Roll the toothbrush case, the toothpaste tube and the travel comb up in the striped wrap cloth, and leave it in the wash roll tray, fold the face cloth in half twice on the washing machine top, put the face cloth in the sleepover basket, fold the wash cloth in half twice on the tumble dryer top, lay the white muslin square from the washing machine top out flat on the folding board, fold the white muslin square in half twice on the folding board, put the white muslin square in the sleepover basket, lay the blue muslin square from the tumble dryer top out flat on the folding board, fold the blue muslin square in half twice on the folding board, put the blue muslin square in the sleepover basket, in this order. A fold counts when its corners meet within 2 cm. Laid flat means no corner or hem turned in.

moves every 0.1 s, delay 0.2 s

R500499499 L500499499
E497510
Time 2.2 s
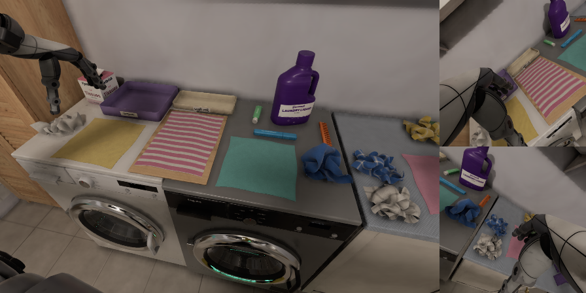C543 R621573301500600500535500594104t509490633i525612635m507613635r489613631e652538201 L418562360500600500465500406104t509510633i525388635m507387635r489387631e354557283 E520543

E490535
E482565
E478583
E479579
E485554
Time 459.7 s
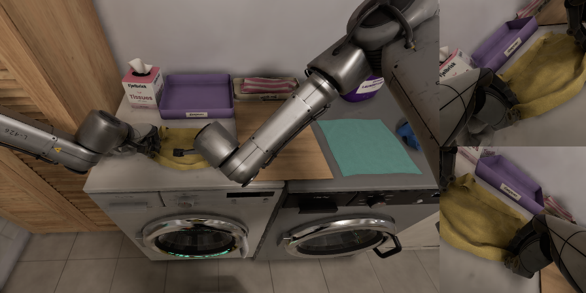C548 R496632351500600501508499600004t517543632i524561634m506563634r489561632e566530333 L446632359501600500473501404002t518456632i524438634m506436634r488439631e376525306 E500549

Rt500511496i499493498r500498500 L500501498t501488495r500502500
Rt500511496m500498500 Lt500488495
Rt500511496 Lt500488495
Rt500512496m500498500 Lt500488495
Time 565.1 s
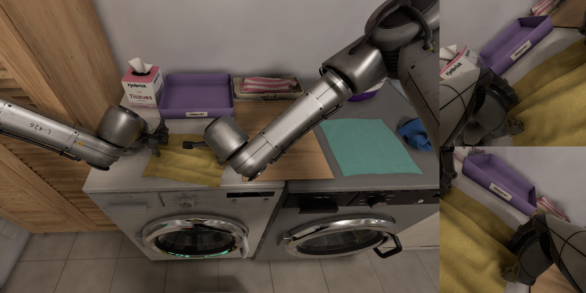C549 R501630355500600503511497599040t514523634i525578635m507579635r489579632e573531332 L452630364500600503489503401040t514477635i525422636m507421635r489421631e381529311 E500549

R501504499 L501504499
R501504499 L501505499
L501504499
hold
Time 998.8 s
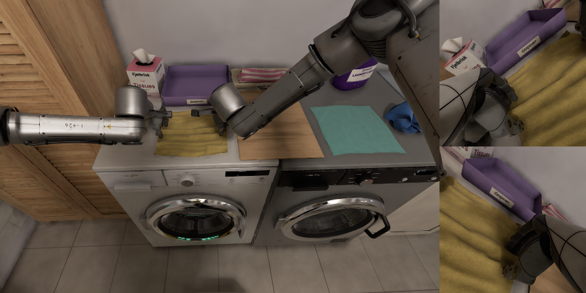C548 R501632387500600503500497600032t515527634i525575635m506577635r489573632e564525332 L449632386500600502500502400038t514476634i525422635m506422635r489421631e377559309 E500549

Ri500501500r500501500 Lt500497500i500501500r500504500
R501503500t500499500r500504500 L501503500t501492499i500503500m500502500r500506500
R501503500502500500500r500504500 L501503500502500500500t501486497i500507499m500504499r500505500
Rr500501500 Lt501482496i499509499m500505499r500503500
Rt500501500r500498500 L500502500502499500500t501484496i499509498m500506499r500503500
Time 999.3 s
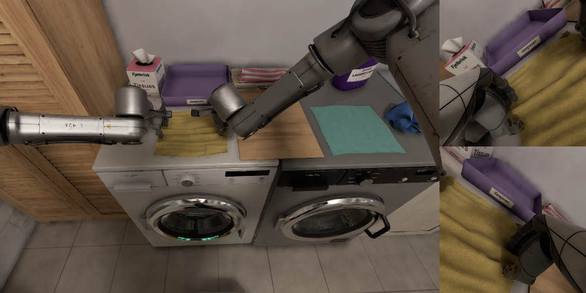C548 R501632387500600503500497600032t515527634i525575635m506576635r489573631e564525332 L449631386500600502500502400036t514475634i525423635m506423635r489425631e377559309 E500549

R502503500502500500500t501509499i500496500m500498500r500496500 L500501501t500489497i500507499m500505499r500503500
Rt501517496i499492498m500496499 L500501500502500500500t499495499m500504500r500504500
Rt502520495i499490497m500495498r500498500 L500501500t499499500r500504500
R501502500502500500500t501514496i499492498m500495499r500497500 L500502500501500500500t498502501m500502500r500504500
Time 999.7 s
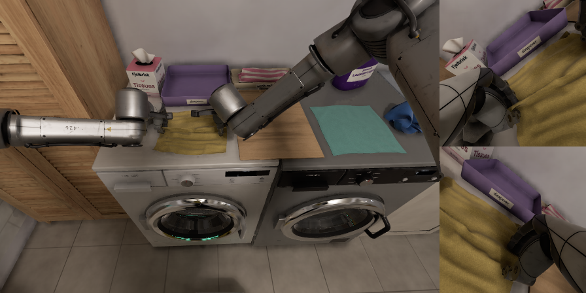C549 R501631387500600505500495600032t515526634i525574635m506575635r489573632e565525332 L449632386500600505501505400008t518456630i524434633m506429634r489429631e377560309 E500549

Rt499507498i500495499m500496500 L500502499501500500500t498502501r500503500
R500501499t499504500i500496500r500497500 L500502499t499502501i500499501m500501501r500502500
R500502499501500500500t499504499i500495499m500497500r500497500 L500503499501500500500t499501501i500500501
R501502500t499504499m500497500r500497500 L500503500t499494498i500504499m500503500r500501500
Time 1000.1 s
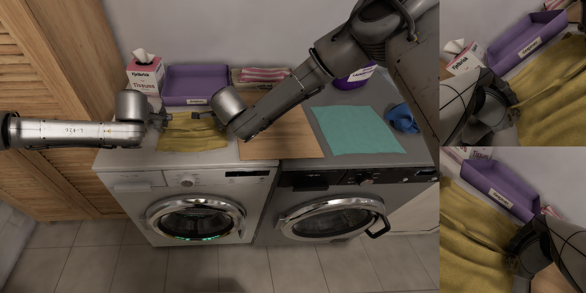C549 R501632387500600507500493600006t518544629i524565633m506569633r489569632e565526332 L449632386501600507500507400005t518455630i524436633m506433633r489434631e377561308 E500549

R501502500501500500500t499504499i500496499m500497500r500497500 Lt499494498r500502500
Rt499504499r500497500 Lt499497499i500502499
R501502499t499504499m500498500 Lt499500501i500501501r500502500
Rt499503500i500497500m500499501r500498500 Lt499501501i500500501m500500501
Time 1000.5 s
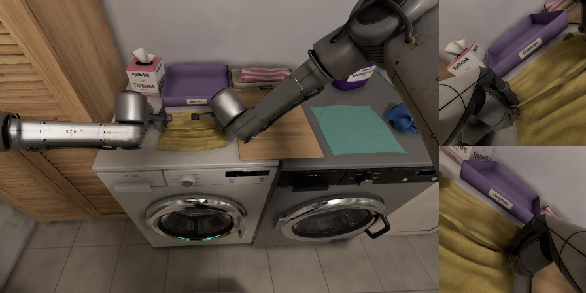C549 R501632388501600508500492600000t518547630i524562633m506565633r489566632e565527332 L449632387501600508500508400000t518453630i524438633m506435633r489435631e377562308 E500549

Rt499501500i500498500 L500503499500500500500t499502501i500499501
Rt499499501m500500501r500498500 Lt499503502r500502500
Rt498497502i500499501r500498500 Lt498505502i500498501
Rt498495502i500501501m500501501 Lt498506502m500499501
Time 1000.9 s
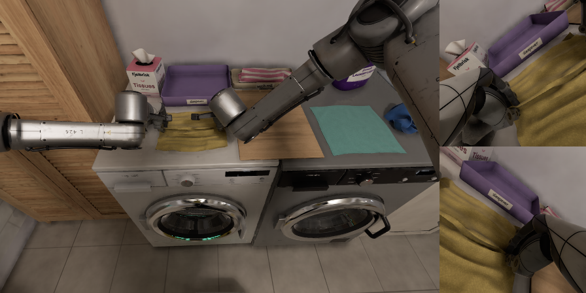C549 R501632388500600509500491600000t518547630i524562633m506564634r489563632e565527333 L448632387501600508500508400001t518454631i524438634m506436634r489437631e376562308 E500549

Rt498494502r500499500
Rt499501500i500498499m500498500r500498500 Lt499501501i500501500m500501501
Rt500507497i499494498m500497499 L500503499t500494498i500505498m500503499
R501502499t500510497i499493498m500496499 Lt500490496i499507498m500504499
Rt500509497 L501502499t500490496i499507498m500504499r500501500
Rt500510496i499492497 Lt500490496
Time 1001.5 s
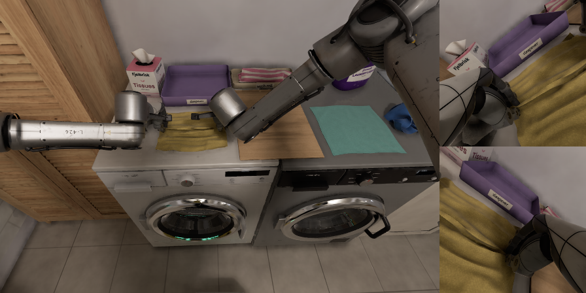C549 R501632388500600509500491600000t518547631i524561634m506562634r489559632e565527333 L448632387501600508500508400000t518453631i524438634m506438634r489439631e376562308 E500549

Rt500510496m500497499r500499500 Lt500490496i499507497r500501500
Rt500510496 Lt500489496i499508497m500503499r500501500
Rt500510496 Lt500489496
Rt500510496m500497499 Lt500489496
Rt500510496 L500502499t500489496
Rt500510496i499491497 Lt500489496r500501500
Rt500510496 Lt500489495
R501497498499500500500t500510496 L500496499499500501500t500489495
R501489497498500501500t500511496m500496499 L500489500498499501500t500489495
R501482497498500501500t500511496r500499500 L501481501497499501500t500489496m500503499
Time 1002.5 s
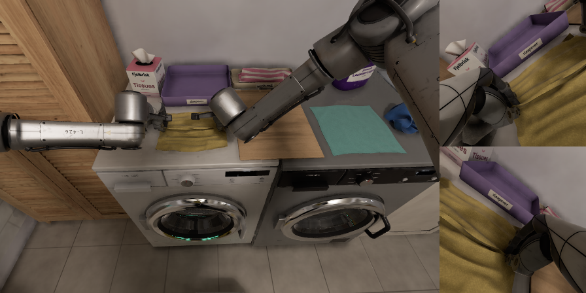C549 R501632388500600509500491600000t518547631i524560634m506561634r489558632e565527332 L449632387501600508500508400000t518453632i524438634m506439634r489441631e376562308 E500549

R502478497498500500500t500511496 L502478500497500501500t500489496
R502478496497500500500t500512496i499491497e496481496 L502477499497501500500t500489496
R501478498497500500500t500512496 L500478499497500500500t500489495i499509497m500503499
R501479498497500500500t501512495i498490497m500496499r500499500 L500478499t500489495
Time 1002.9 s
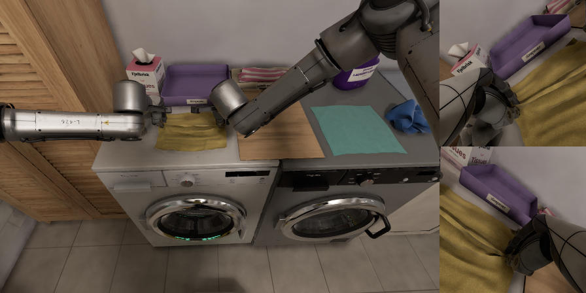C549 R501626387500600506500494600000t518547632i524560634m506561634r489558632e567522330 L448626387500600505500505400000t518452632i524438634m506439634r489442631e377557308 E500549

R501480499t501512495 L500479498498500500500t500489495r500501500
R501479498498500500500t501513494m500495498r500498500 L501479497497500500500t500489496
R502479497497500500500t501513495i499490496 L501479496t500489496i498509497e501483502
R502479495t501513495 L501480495498500501500t500489496m500504499
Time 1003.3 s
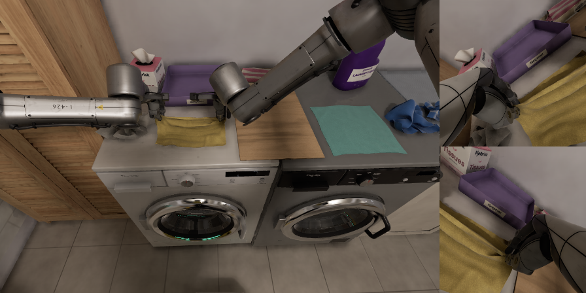C549 R501618386500600502500498600000t518547632i524560635m506560635r489557632e567514328 L448618386500600501500501400000t518452632i525438634m507439634r489442631e376551308 E500549

R501481492498500500500t501513495e498483493 L501480493498500501500t500488495i498510497
R501482491497500499500t501513494 L501481491497500500500t501488495
R501481491t501513494m500495498 L501481491497500500500t501487495r500501500
R501483490498500500500t501512495 L501483490497500500500t501487495i499510496m499504498
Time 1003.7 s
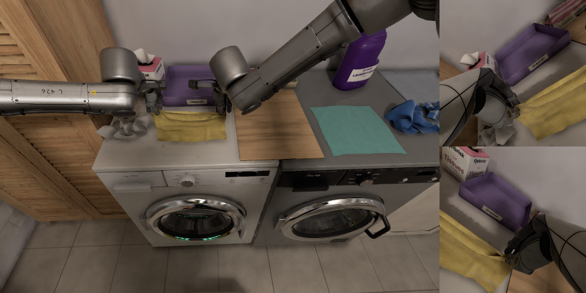C549 R501610384499600499500501600000t518547632i525558635m507560634r489555632e567506325 L448610384500600498500498400000t518453632i524438635m507440635r489443631e376544308 E500549

R502487488497500500500t501512495 L501486488497500500500t501487494
R502491485497500500500t501512495 L501491485497500500500t501487494i499511496
R501495482497500500500t501512495 L501495482497500500500t501487494
R501497480497500500500t501512495i498492497 L500497480497500501500t501487494
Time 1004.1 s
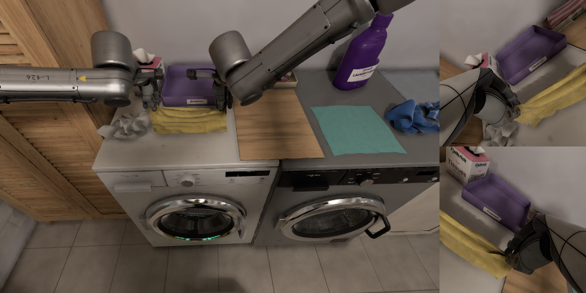C549 R501603380500600495500505600000t518548632i525557634m507560634r489555632e568500322 L448603380500600494501494400000t518453632i525439635m506440634r489443631e375539307 E500549

R501498479497500500500t501512495e498493496 L501497480497500501500t501487495
R501498479496500500500t501512495 L501498480497500500500t501487495
R501498479496500500500t501512495 L501498480497500500500t501487495
R501498480497500500500t501512495 L500498480496500500500t501487494e497494496
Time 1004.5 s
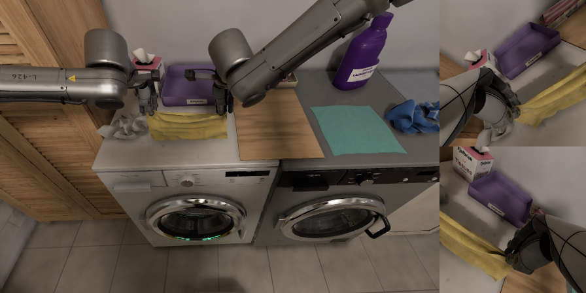C549 R501601372500600491500509600000t518548632i525557634m507560634r489555632e569496320 L448601372500599490501490401000t518453632i525439635m506440634r489443631e373537304 E500549

R501498480497500499500t501512495 L501498480496500500500t501487494e497493496
R501498486t501512495 L501498485t501487494
R501499493499500500500t501512495 Lt501487494
Rt501512495 Lt501487495
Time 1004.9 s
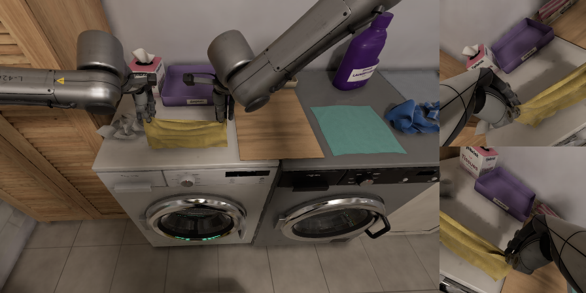C549 R501601364500599486500514599000t518548632i525557634m507560634r489555632e569493319 L448601364500599485501485401000t518453632i525439635m506440634r489443631e370535302 E500549

Rt501512495 Lt501487495
Rt501512495 Lt501487495
Rt501512495 L501499498t501487494
R501499498t501512495 Lt501487494
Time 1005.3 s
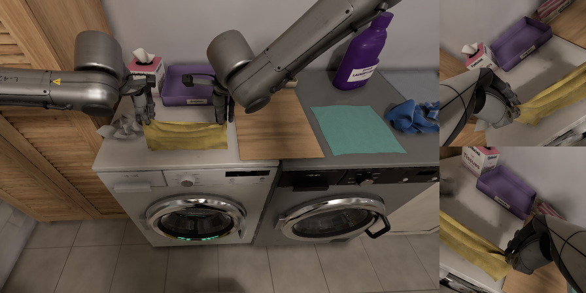C549 R501601363500599485500515599000t518548632i525557634m507560634r489555632e569493318 L448601363500599485501485401000t518453632i525439635m506440634r489444631e370535301 E500549

Rt501512495 Lt501487494
Rt501512495 Lt501487494
Rt501512495 Lt501487495
Rt501512495 Lt501487495
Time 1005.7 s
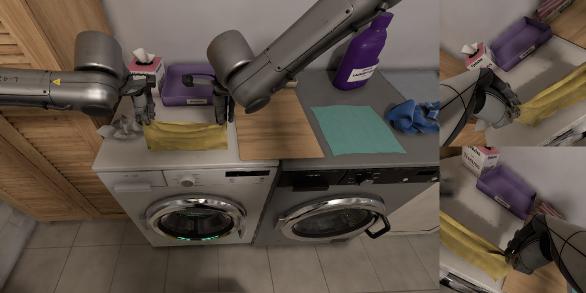C549 R501601363500599485500515599000t518548632i525557634m507560634r489555632e569493319 L448601363500599485501485401000t518453632i525439635m506440634r489444631e370535301 E500549

Rt501512495 Lt501487495
Rt501512495 Lt501487494
Rt501512495 Lt501487494
Rt501512495 Lt501487494
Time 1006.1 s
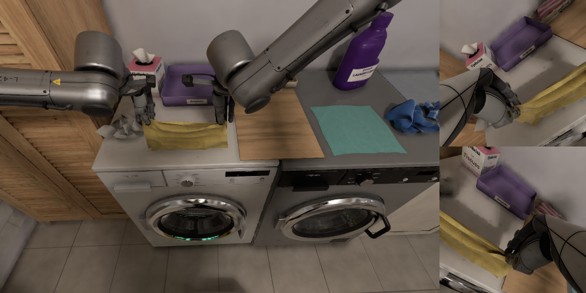C549 R501601363500599485500515599000t518548632i525557634m507560634r489555632e569493318 L448601363500599485501485401000t518453632i525439635m506440634r489444631e370535301 E500549

Rt501512495 Lt501487494
Rt501512495 Lt501487495
Rt501512495 Lt501487495
Rt501512495 Lt501487495
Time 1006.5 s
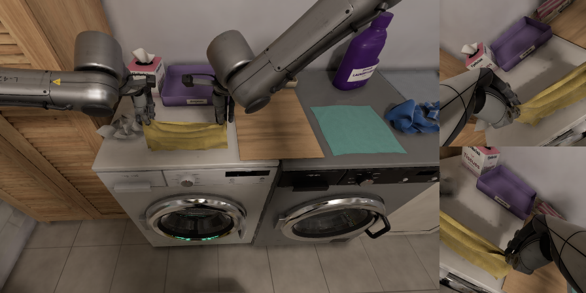C549 R501601363500599485500515599000t518548632i525557634m507560634r489555632e569493319 L448601363500599485501485401000t518453632i525439635m506440634r489444631e370535301 E500549

Rt501512495 Lt501487494
Rt501512495 Lt501487494
Rt501512495 Lt501487494
R501499494499500500500t501512495 L501499495499500500500t501487494
R502500487497500500500t501512495 L501499488497500500500t501487495
R502499483496500500500t501512495 L502499483496501500500t501487495
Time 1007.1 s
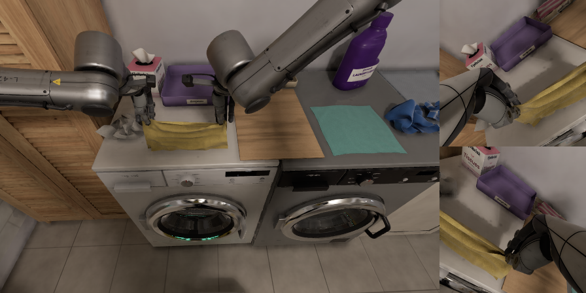C549 R501601363500599485500515599000t518548632i525557634m507560634r489555632e569493319 L448601363500599485501485401000t518453632i525439635m506440634r489444631e370535301 E500549

R502499482496500500500t501512495 L502499481496501500500t501487495
R502499481496500500500t501512495 L501500481496500500500t501487494
R501500481496500500500t501512495 L501500481495500500500t501487494
R501500482495500500500t501512495e497496498 L502499481495500500500t501487494
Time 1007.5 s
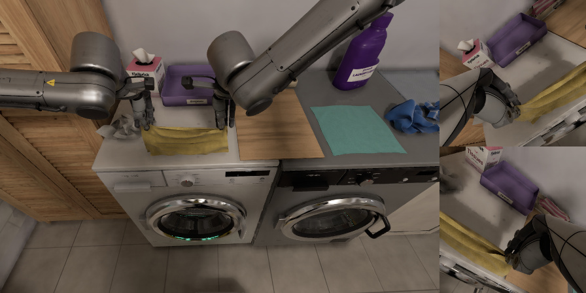C549 R502601357500598480500520598000t518548632i525557634m507560634r489555632e570492318 L448601357500598480500480402000t518453632i525439635m506440634r489444631e369534300 E500549

R502501482495499500500t501512495 L502499481495500500500t501487495
R502503482496499500500t501512495 L501502482496500500500t501487495
R502506482496500500500t501512495 L501506484496500500500t501487495
R501509484496500500500t501512495 L501508485496500500500t501487494
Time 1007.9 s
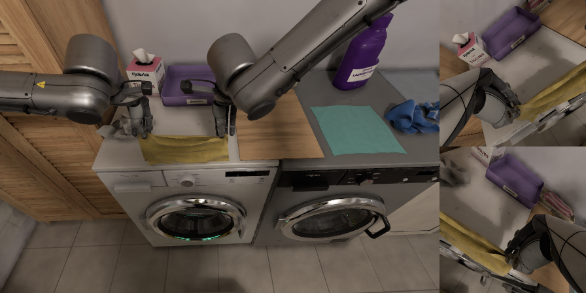C549 R502601349500597474500526597000t518548632i525557634m507560634r489555632e570490316 L449601349500596473500473404000t518453632i525439635m506440634r489444631e368533298 E500549

R501511485495500500500t501512495 L501510485495500500500t501487494
R501511486496500500500t501512495 L501511486496500500500t501487494
R501512488497500500500t501512495 L501512488497500500500t501487494
R501514492t501512495 L501514492t501487495
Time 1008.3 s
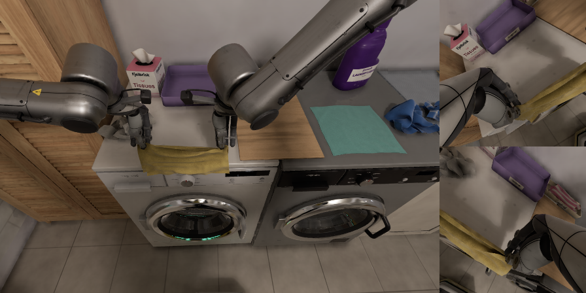C549 R502605342500595468500532595000t518548632i525557634m507560634r489555632e570492318 L449605342501595468500468405000t518453632i525439635m506440634r489444631e367534298 E500549

R501516495t501512495e494512508 L501516496t501487495e502508503
R501516499t501512495 L501516499t501487495
R501516501t501512495 L501515501t501487494
R501513505t501512495 L501513505t501487494
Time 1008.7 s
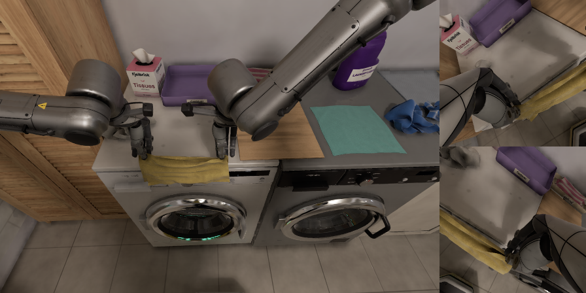C549 R502611339500594466500534594000t518548632i525557634m507560634r489555632e569496320 L449611339501594465500465406000t518453632i525439635m506440634r489444631e367537298 E500549

R501508512499500500500t501512495 L501508511499500500500t501487494
R501504516t501512495 L501504515t501487495
R501503517t501512495 L501503517499500500500t501487495
R501502517499500500500t501512495 L501503517t501487495
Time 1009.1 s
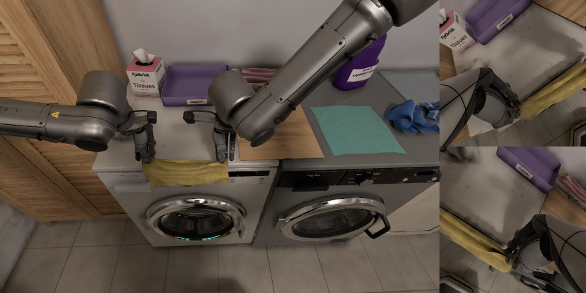C549 R502617341500594465500535594000t518548632i525557634m507560634r489555632e568500323 L449617342501593464500464407000t518453632i525439635m506440634r489443631e368540300 E500549

R501502517t501512495 L501502518499500500500t501487494
R500501517499500500500t501512495e494504502 L501501518t501487494
R501502517499500500500t501512495e494506503 L501500518499500500500t501487494
R501501518499500500500t501512495e495506503 L500500517499500500500t501487494
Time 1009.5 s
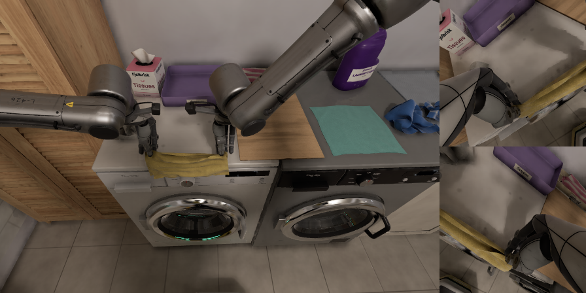C549 R502618349500593463500537593000t518548632i525557634m507560634r489555632e567502324 L449619349501593462500462407000t518453632i525439635m506440634r489444631e371542303 E500549

R501501517499500500500t501512495e496507504 L501501517499500501500t501487495
R501501517499500500500t501512495e496509504 L501502517499500501500t501487495
R501502518499500500500t501512495e496511505 L501502517499500500500t501487495
R501503518t501512495e496511505 L500502517499500500500t501487494
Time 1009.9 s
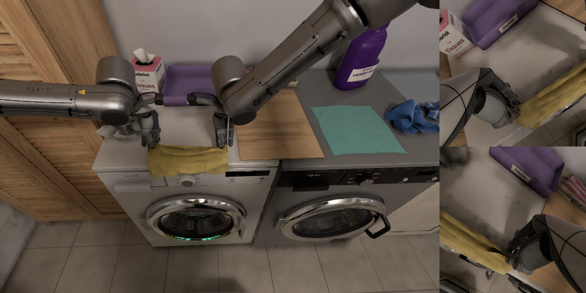C549 R502619357501592461500539592000t518548632i525557634m507560634r489555632e565504325 L449619357500592460500460408000t518453632i525439635m506440634r489444631e374542306 E500549

R501502517499500500500t501512495e496511505 L500501517499500500500t501487494
R501502517t501512495e496512505 L501501517499500500500t501487494
R501502517499500500500t501512495e496513505 L501501518499500500500t501487495
R501502517t501512495e496514505 L501502518t501487495
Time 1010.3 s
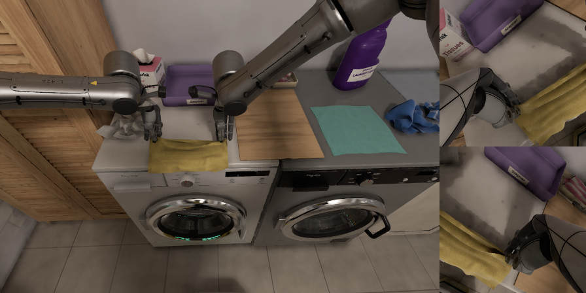C549 R502620365501591459500541591000t518548632i525557634m507560634r489555632e564508326 L449621364500591458499458409000t518453632i525439635m506440634r489444631e378543310 E500549

R501502517499500500500t501512495e496514505 L501503517499500500500t501487495
R501502517499500500500t501512495 L501502516t501487494
R501503517499500500500t501512495 L501502517499500500500t501487494
R501504517499500500500t501512495 L501504517499500501500t501487494
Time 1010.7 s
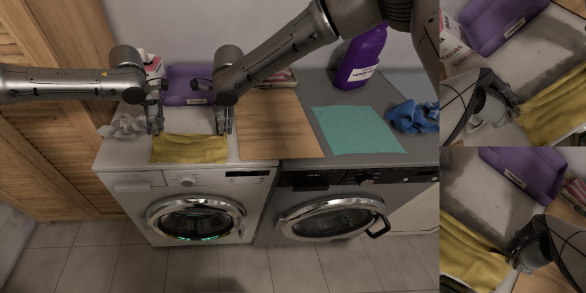C549 R502621372501590457500543590000t518548632i525557634m507560634r489555632e562512328 L449622372500590456499456410000t518453632i525439635m506440634r489444631e382544313 E500549

R501505517498501500500t501512495 L501504517499500501500t501487495
R501505517t501512495 L501504517499500500500t501487495
R501504516499500501500t501512495 L500504516499500500500t501487495
R501504516499500500500t501512495 L500504516499500500500t501487494e516504510
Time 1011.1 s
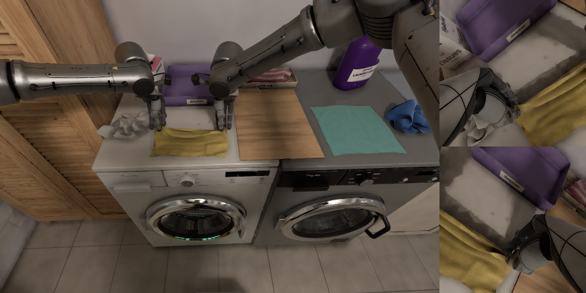C549 R502623380501589454500546589000t518548632i525557634m507560634r489555632e561519330 L449624380500589454499454411000t518453632i525439635m506440634r489444631e387546317 E500549

R501504516499500500500t501512495 L500504516499500500500t501487494
R501503512499500500500t501512495 L501502512499500500500t501487494
R501501505t501513495 L501500505t501487494
Rt501513495 Lt501487495
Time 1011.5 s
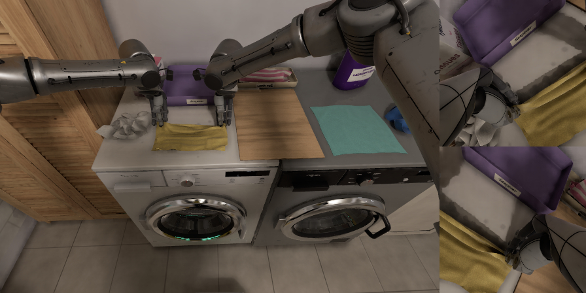C549 R502625387500588452500548588000t518548632i525557634m507560634r489555632e558526332 L449626387500587452499452413000t518453632i525439635m506440634r489444631e393548321 E500549

Rt501513495 Lt501487495
Rt501513495r500499500 Lt501487495
Rt501513494m499495498 Lt501487494
Rt501513494 Lt501487494
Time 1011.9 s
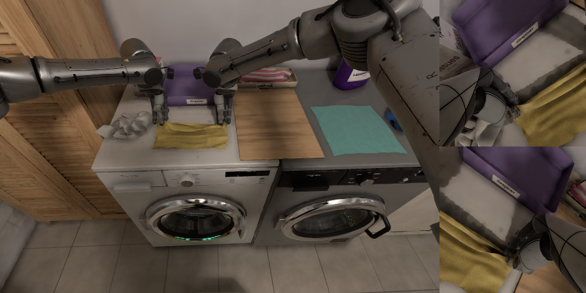C549 R502626389500588452500548588000t518548632i525557634m507560634r489555632e558528332 L449626389500587451499451413000t518453632i525439635m506440634r489444631e394548321 E500549

R501501501502500500500t501513495 L501501501502500501500t501487494
R500502502503500500500t501513495 L501502502504500501500t501487495
R500502503504499500500t501513495 L500502502504500500500t501487495
R500502503504499501500t501513495i498491497m500494498e497502500 L499502503504499500500t501487495
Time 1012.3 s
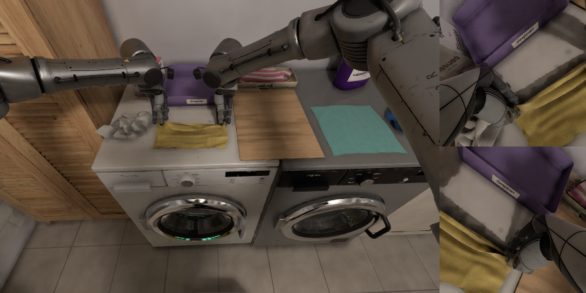C549 R502626389500588453500547588000t518548632i525557634m506560635r489554632e558528332 L449626389500588452500452412000t518453632i525439635m506440634r489444631e394548321 E500549

R501502503504500501500t501513495 L500503503504499500500t501487494
R500502503504500500500t501513494 L501503503504500500500t501487494
Rt501514494i498490496r500499500 Lt501487494
Rt501514494 Lt501487495
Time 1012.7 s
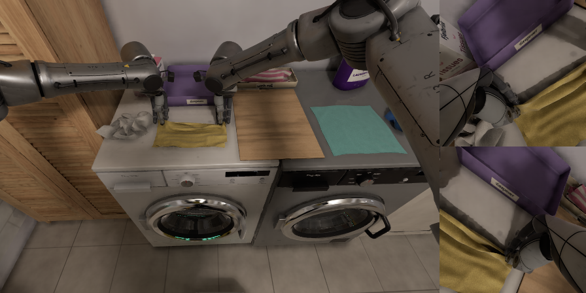C549 R501628391500591457499543591000t518548633i525557635m506559635r489554631e557527332 L448628391500590457500457410000t518453632i525439635m506440634r489444631e393549321 E500549

Rt501514494 Lt501487495
Rt501514494 Lt501487495
Rt501514494i498491496 Lt501487495
R502498499502500501500t500507497i498495498m500497499r500503500 L501498500502500500500t500493497i498507497m500502499r500498500
R502498500503501501500t499499500i499500499m500499499r500506500 L501498501503500501500t499503500i499501499m501499500r500495500
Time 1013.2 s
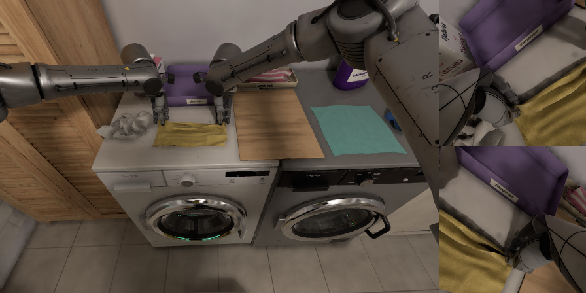C549 R501628392501591459499541591000t518548633i525557635m506559635r489553631e556527332 L448629392500591459500459409000t518453632i525439635m506440634r489444631e393550321 E500549

R501497501504501500500t498489501i500507500m500505500r500511500 L501497501504500501500t498512502i500495500m501493501r500492500
R501497501504500500500t499492502i500503501m501502501r500505500 L502497501504500500500t498510502i500498500m500496501r500495500
R501497501504500500500t498491502i500506501m501505501r500506500 L501497501504500500500t498510502i500494501m500495501r500494500
R501497502505500500500t499496501i500503500r500503500 L501496502505500500500t499504500i500498500m500498500r500497500
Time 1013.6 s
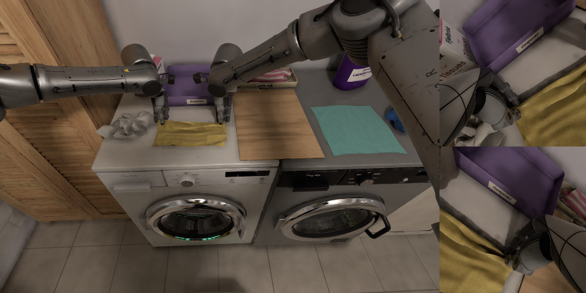C549 R501628393500593463500537593003t517542633i525561635m506561635r489562631e557526332 L448628393500593463500463407007t517459633i525437635m507436635r489437631e392550320 E500549

R501496502505500500500t499495500i500506500m500506500r500506500 L501496502505500500500t499505500i500495500m500495500r500494500
R502495501505500500500t500500499i501500500m499500500r499500500 L501496501505500500500t500501500i500499500m500499500r500498500
R502493500505500500500t500498500i500502500m500502500r500502500 L501493500505500500500t499503500i500496500m500496500r500496500
R501492499505500500500t500499500 L501491499505500500500m500498500
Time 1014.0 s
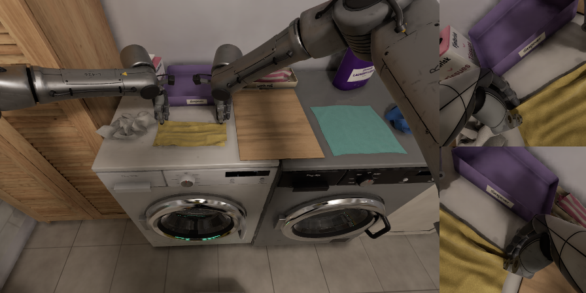C549 R501627394500595470500530595015t516535635i525566635m507566636r489567631e557523331 L449627394500595469500469405018t516467634i525432635m506432635r489432631e391550319 E500549

R501491499506500501500t499495500i500505500m500505500r500505500e498491498 L501490499505500500500t499505500i500495500m500495500r500495500
R501490498506500501500t500499500i500501500m500501500r500501500 L501491498505500500500t500502500i500498500m500499500r500499500
R501491496505500500500t499496500i500504500m500503500r500503500 L501491497505500500500t499504500i500496500m500496500r500496500
R501492495504500500500t500499500i500501500m500501500r500501500 L501492496505500500500t500502500i500499500m500498500r500499500
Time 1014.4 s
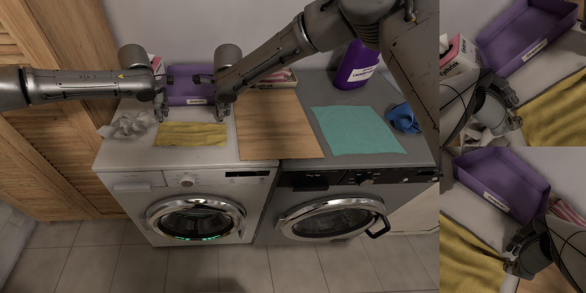C549 R501624395500597477500523597020t516533634i525569635m507569636r489569631e557519330 L449624395500597476500476403026t515470634i525428635m506428635r489427631e388549318 E500549

R501493494503500500500t499495500i500505500m500505500r500505500 L501493494t499505500i500495500m500495500r500495500
R501494492502500500500t500499500i500501500m500501500r500501500 L501494492502500500500t500502500i500499500m500499500r500499500
R501494491502500500500t499496500i500504500m500504500r500504500 L500494491503500500500t499504500i500496500m500496500r500496500
R501494491502500501500t500499500i500501500m500501500r500501500e508501500 L501494491503500500500t500502500i500499500m500498500r500498500
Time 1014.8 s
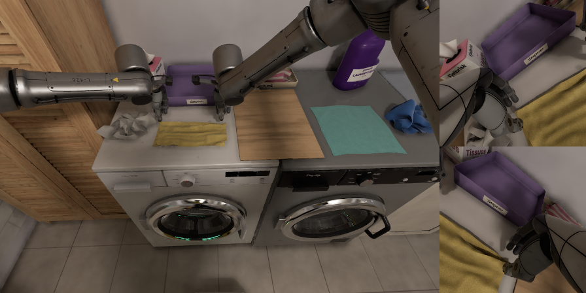C549 R501621394500599483500517599026t515530634i525572635m507572636r489573631e558515329 L449621393500598482500482402033t515474634i525424635m507424635r489424631e385548316 E500549

R501494491503500501500t499496500i500504500m500504500r500504500 L501493492502500500500t499505500i500495500m500495500r500495500e497495499
R502494492t500499500i500501500m500501500r500501500 L501493492502500500500t500501500i500498500m500499500r500499500
R501494492502500500500t499496500i500504500m500504500r500504500 L501493492502500500500t499504500i500496500m500496500r500496500
R500494491502500500500t500499500i500501500m500501500r500501500 L500494492502500500500t500501500i500499500m500499500r500499500
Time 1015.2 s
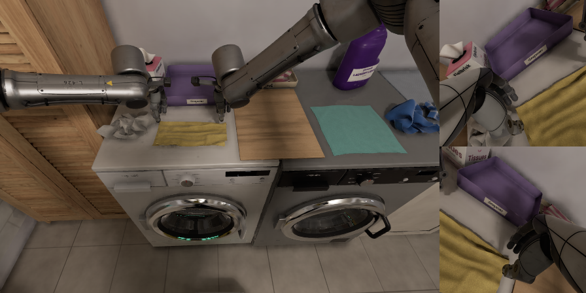C549 R501618390500599487500513599032t515527634i525575635m507575636r489576631e562513328 L449618391500599486500486401041t514478634i525421635m507420635r489420631e382547314 E500549

R501494491503500500500t499496500i500504500m500504500r500504500 L501494492502500500500t499505500i500496500m500495500r500495500
R502494492t499494500i500506500m500506500r500506500 L502494492502500500500t499507500i500493500m500493500r500493500
R502496495501500500500t498490500i500509500m500509500r500509500 Lt498510500i500490500m500490500r500490500
Rt498489500i500510500m500510500r500510500 Lt499509500i500491500m500491500r500491500
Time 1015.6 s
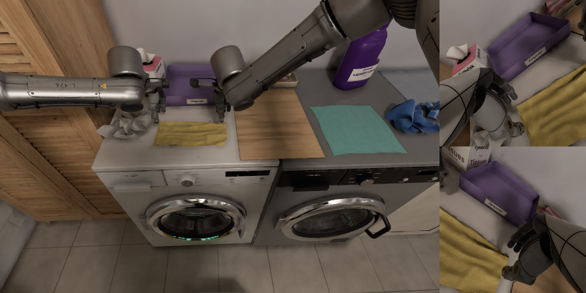C549 R501616388500600490500510600039t514524634i525578635m507578636r489579632e564510327 L449616388500599489500489401048t513481634i525417635m507417635r489416631e380546312 E500549

Rt498489500i500511500m500511500r500511500 Li500494500
hold
hold
R503504496503500500500t500501500i500498500m500499500r500498500 L501503496502500500500
